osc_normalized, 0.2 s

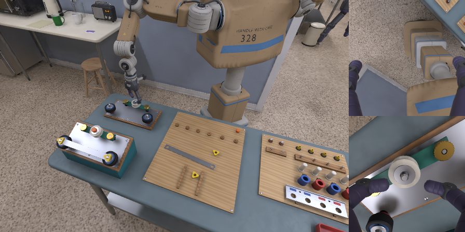R -83 -587 957, 0 0 -100, 97 26 0, 45, tips 0 -31 130, 0 30 131. L 281 200 1341, 0 0 -100, 0 -100 0, 126, tips 0 75 146, 0 -74 147. Base. Camera 753 -684 1653, -65 26 -71, 37 93 0

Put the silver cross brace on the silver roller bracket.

[0.000, 0.002, 0.032, 0.000, 0.000, 0.000, 0.29, 0.000, 0.000, 0.000, 0.000, 0.000, 0.000, 0.000, 0.000, 0.000, 0.000, 0.000, 0.000, -1.00, 0.000, 0.000, 0.000, 0.000, 0.000, 0.000, 0.000, 0.000, 0.000]
